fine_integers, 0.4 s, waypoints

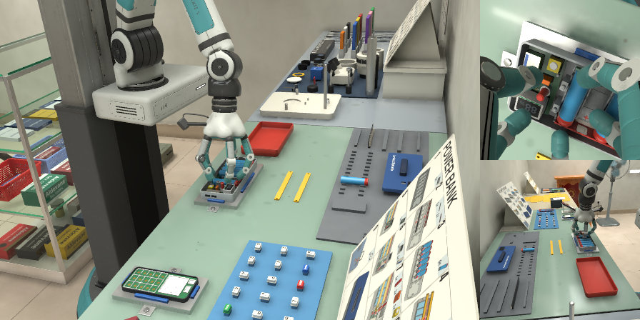R 410 -158 814, 5 -25 -97, 44 87 -21, 58, tips 0 -38 147, 35 -12 147, 22 30 147, -22 30 147, -35 -11 147. Base. Camera 972 -1015 1343, -46 77 -44, 87 48 -7
41012,-15756,81369,6798,29405,-3603,5833,0,-3755,14679,3524,-1163,14668,2169,2989,14702,-2172,2997,14676,-3480,-1142,14707,0,0,0

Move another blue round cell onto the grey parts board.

41016,-15856,81110,6796,29412,-3607,6151,0,-3848,14677,3650,-1217,14669,2268,3123,14702,-2265,3115,14674,-3728,-1188,14681,6,12,2
